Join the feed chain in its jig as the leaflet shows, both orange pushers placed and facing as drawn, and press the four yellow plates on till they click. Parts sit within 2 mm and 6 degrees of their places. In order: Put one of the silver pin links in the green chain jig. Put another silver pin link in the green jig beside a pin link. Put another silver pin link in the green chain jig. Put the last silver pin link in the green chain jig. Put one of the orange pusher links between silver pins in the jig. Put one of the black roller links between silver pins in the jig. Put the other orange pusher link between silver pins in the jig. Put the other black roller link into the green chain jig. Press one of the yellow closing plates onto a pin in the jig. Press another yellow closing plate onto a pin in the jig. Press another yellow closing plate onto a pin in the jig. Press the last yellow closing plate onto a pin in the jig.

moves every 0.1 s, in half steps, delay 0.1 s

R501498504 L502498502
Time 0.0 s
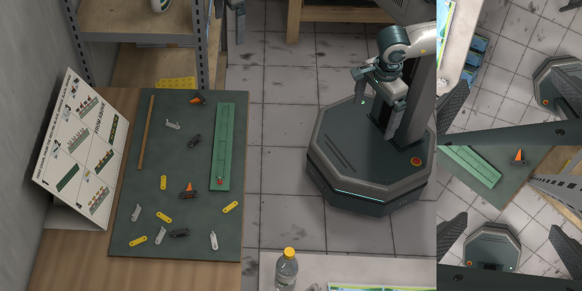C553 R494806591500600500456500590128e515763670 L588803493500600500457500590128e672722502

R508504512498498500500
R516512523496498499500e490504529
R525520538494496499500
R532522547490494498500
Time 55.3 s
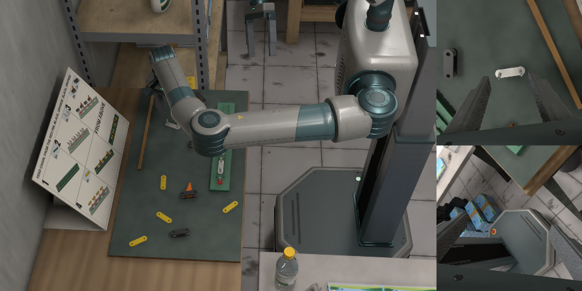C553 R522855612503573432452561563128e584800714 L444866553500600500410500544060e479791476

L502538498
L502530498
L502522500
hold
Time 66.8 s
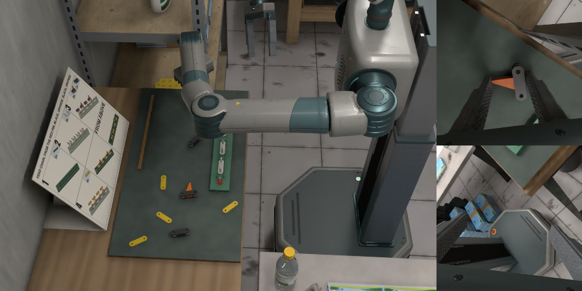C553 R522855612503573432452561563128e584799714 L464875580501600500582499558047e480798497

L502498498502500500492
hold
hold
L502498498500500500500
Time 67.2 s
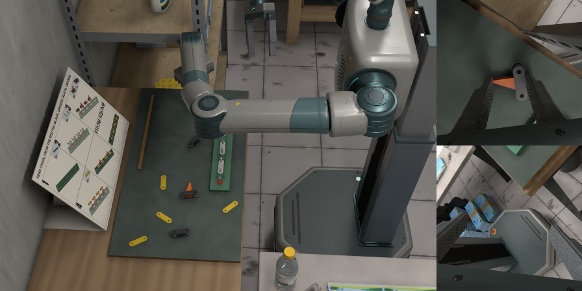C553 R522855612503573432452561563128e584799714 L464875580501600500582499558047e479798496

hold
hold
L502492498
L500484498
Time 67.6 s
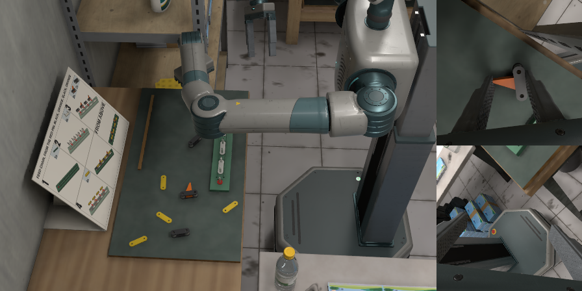C553 R522855612503573432452561563128e584799714 L464875580501600500582499558047e480798496

L502468498500502500500
L502454498500506500500
L502438498500520500500
L503428494500534500500
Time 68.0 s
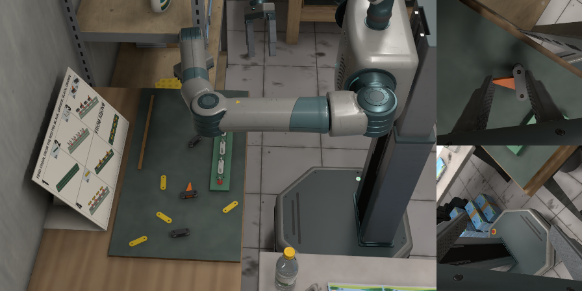C553 R522855611503573432452561563128e584799714 L464869580500600500583500556047e479796496

L514432480500542500500e497456483
L528444463500546500500
L544468443500546500500
L553486435500546500500
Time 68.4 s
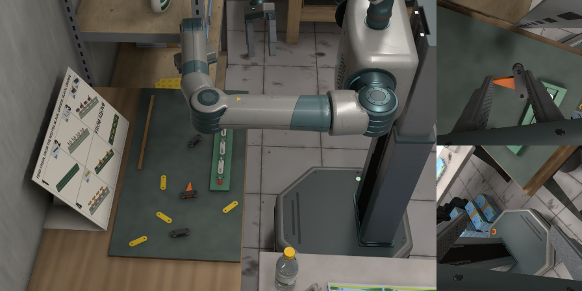C553 R522855612503573432452561563128e584799714 L467859576500600500594500534047e479789493

L556496431500546500500
L556496431498546498500
L556498429498544498500
L554500431498538498500
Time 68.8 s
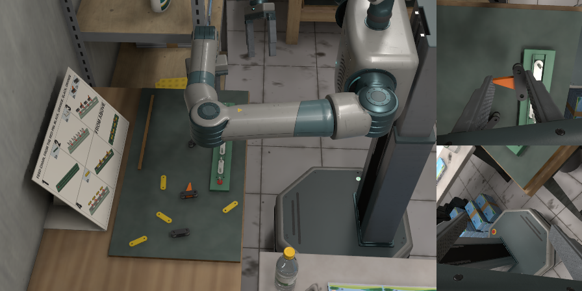C553 R522855611503573432452561563128e584799714 L476858565500600500600500507047e479788481

L546510442500526498500
L535518456
L521520474
L512518488
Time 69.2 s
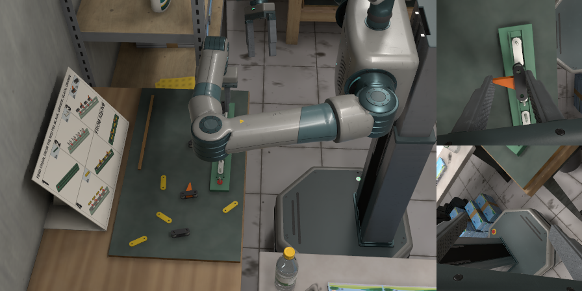C553 R522855611503573432452561563128e584799714 L483860555501600500600499492047e480790470

L505514497
L502512498
L502508498
L503504496
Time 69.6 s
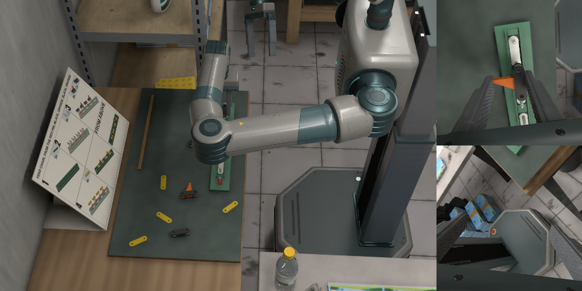C553 R522855612503573432452561563128e584799714 L484863555501600500600499492047e480791470

L503502496
L501500496
Le500494502
hold
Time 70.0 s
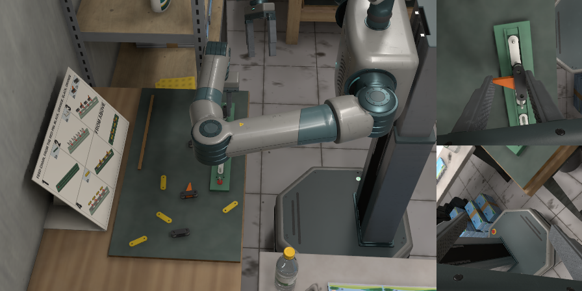C553 R522855611503573432452561563128e584799714 L484864555501600500600499492047e480792470

hold
L502498498
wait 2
L502500500
L502500500500502502500
L502502500
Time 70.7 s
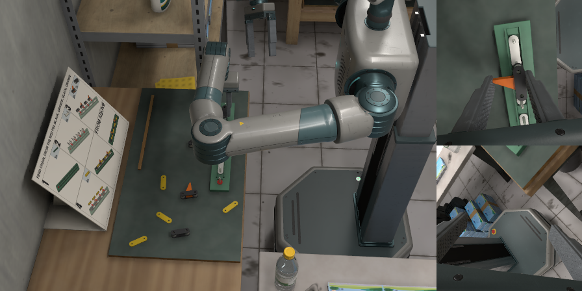C553 R522855611503573432452561563128e584799714 L484864555501600500600499492047e480791470

L502502500
L502504498500500500500
L502506498
L502506498
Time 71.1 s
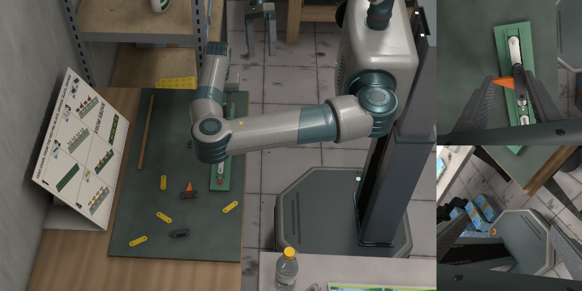C553 R522855612503573432452561563128e584799714 L484864555500600500600500491047e480791471

L502506498
hold
hold
hold
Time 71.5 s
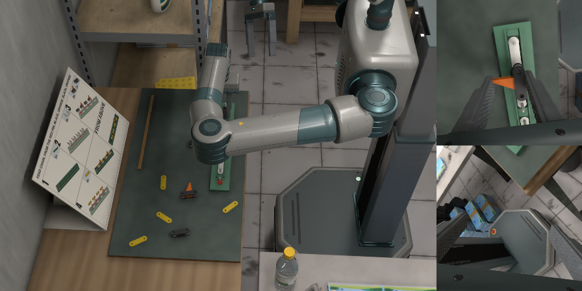C553 R522855611503573432452561563128e584799714 L484866555500600500600500491047e480792471

L500498498
hold
L500500498
hold
L502502498
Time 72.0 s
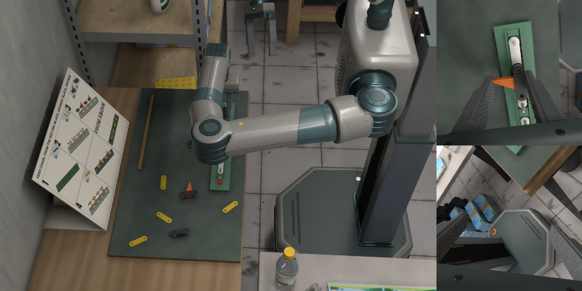C553 R522855611503573432452561563128e584799714 L484866555500600500600500491047e480792471

L503504496
L503504496
L503504496
hold
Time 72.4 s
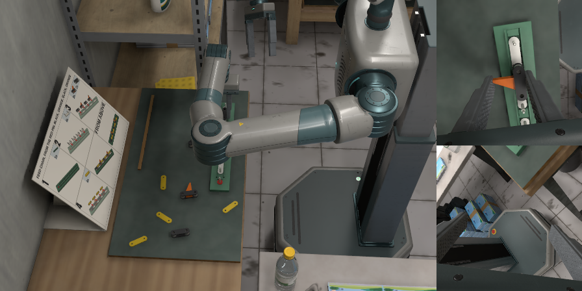C553 R522855612503573432452561563128e584799714 L484866555500600500600500491047e480793471

hold
hold
L501502496
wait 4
L501504496
hold
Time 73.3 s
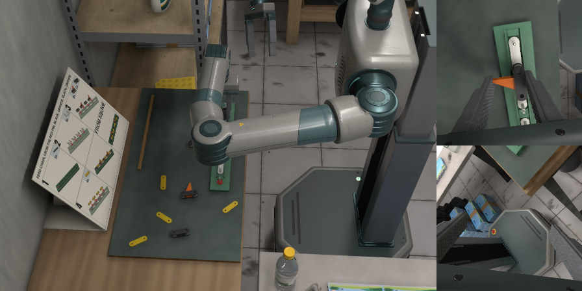C553 R522855612503573432452561563128e584800714 L484866555501600500600500491047e480793470

L501506496
hold
hold
L501504496
L501502496
L501500496
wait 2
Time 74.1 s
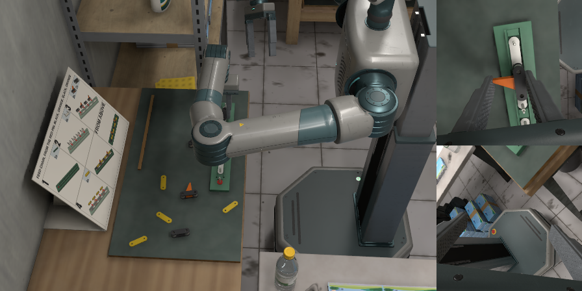C553 R522855612503573432452561563128e583800714 L484866555501600500600499491047e480793470

hold
L503496496
hold
hold
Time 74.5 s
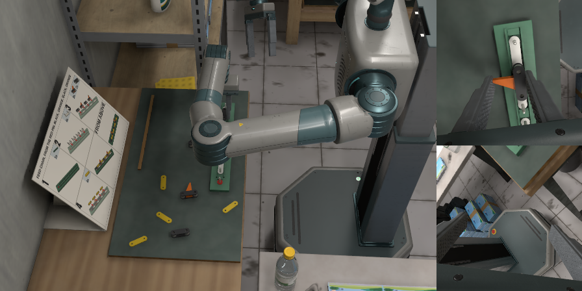C553 R522855611503573432452561563128e584800714 L484867555500600500600500491047e480793470

hold
L500502498
hold
L500504498
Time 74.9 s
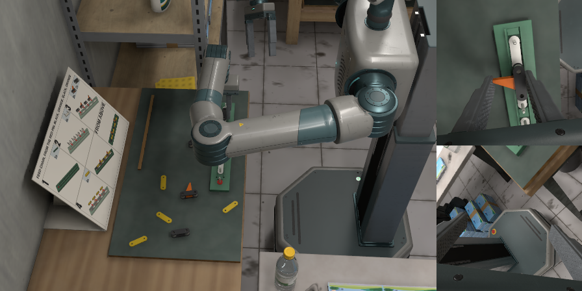C553 R522855612503573432452561563128e584799714 L484867555500600500600500491047e480793470

hold
hold
hold
L503502496
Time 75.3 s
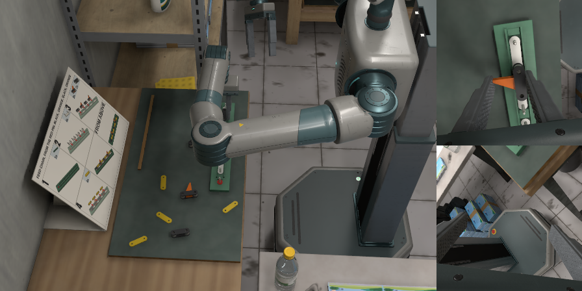C553 R522855612503573432452561563128e584800714 L483867555500600500600500491047e480794470

L501506496
L501508496
L500508498
L500510498
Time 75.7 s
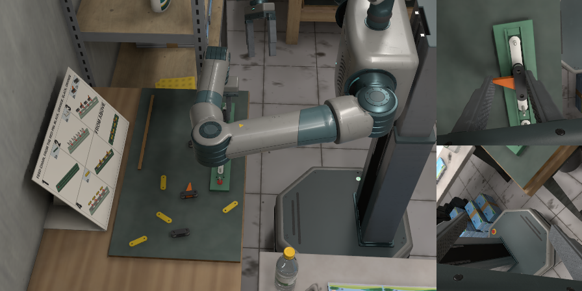C553 R522855612503573432452561563128e584800714 L483868555501600500600499491047e480794470

L500510498
L501508496
L501504496
L501502496
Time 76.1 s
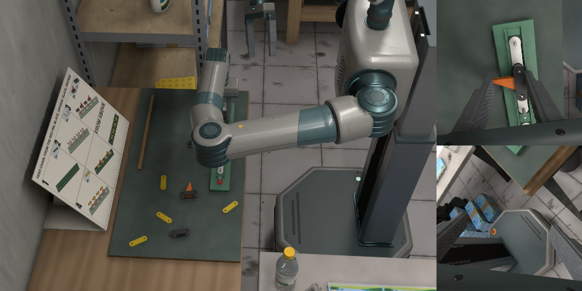C553 R522855612503573432452561563128e584800714 L483870555500600500600500492047e480795470

hold
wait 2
L501500496500500500515
L501500496500500500511
hold
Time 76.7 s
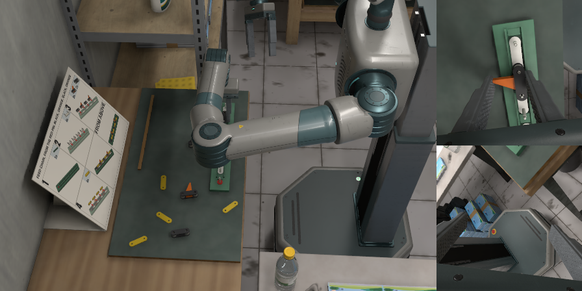C553 R522855612503573432452561563128e584800714 L483871555500600500600500492058e480796470

hold
hold
hold
L502494498
L502486498
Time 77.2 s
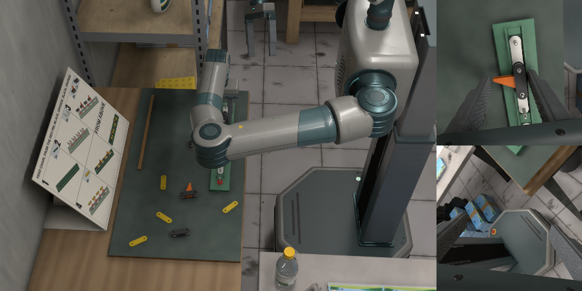C553 R522855611503573432452561563128e584799714 L483871555501600500600499492058e480796470

L502474500
L500464498500502500500
L494454491500514500500
L483450480500528500492
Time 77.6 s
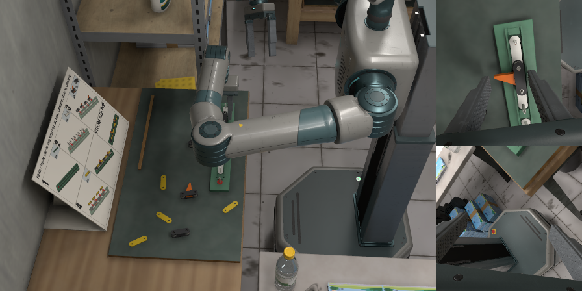C553 R522855611503573432452561563128e584799714 L483866555501600500600499491058e480794470

L470462468500538500500
L460478456500540500492
L453490448500540500500
L451496446500542500492
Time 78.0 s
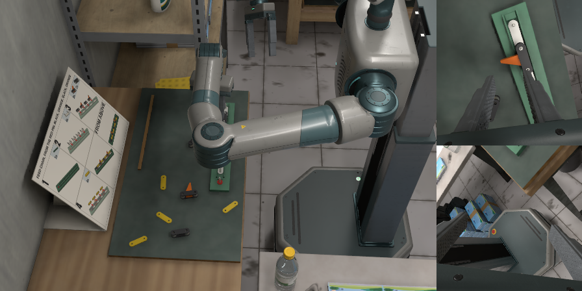C553 R522855612503573432452561563128e584800714 L478861549501600500595499470044e481790466

L449496445500542500500
L449498447500542502500e512494460
L449502445500542502500e512496460
L453510448500540502500e511500465
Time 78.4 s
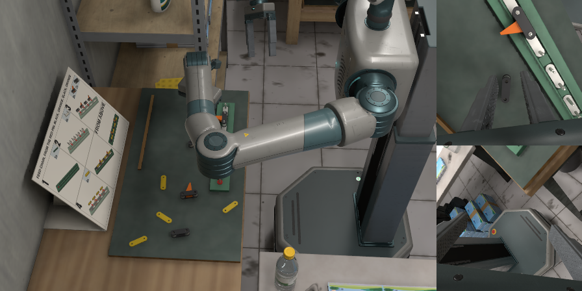C553 R522855611503573432452561563128e584799714 L469860541501600500585499447036e483789458

L466522463500532500500
L481532480500520500500
L495530493
L500522498
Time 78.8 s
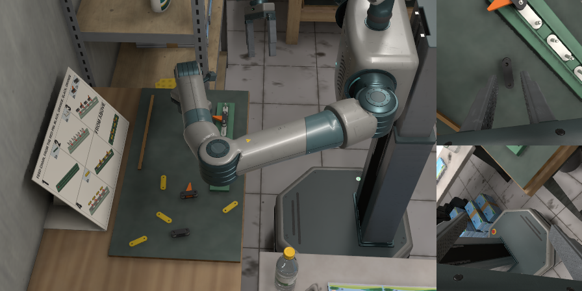C553 R522855611503573432452561563128e584799714 L463865535501600499574499433036e485790453

hold
hold
hold
hold
L502504498
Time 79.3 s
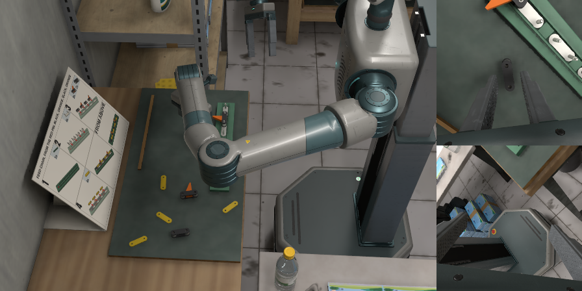C553 R522855611503573432452561563128e584799714 L463867535500600499574499432036e485792453

L500508498
L500516498
L501522496502502500500
L502528498
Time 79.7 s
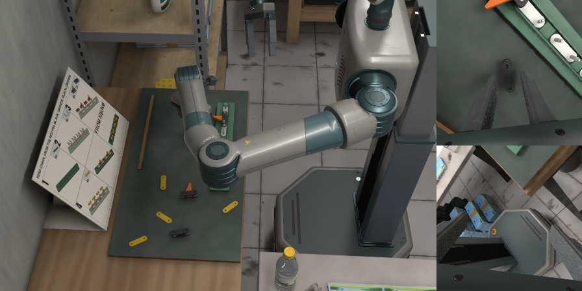C553 R522855611503573432452561563128e584799714 L463869535500600499574499432036e485793453

L502528498
L502524500
L500518500
hold
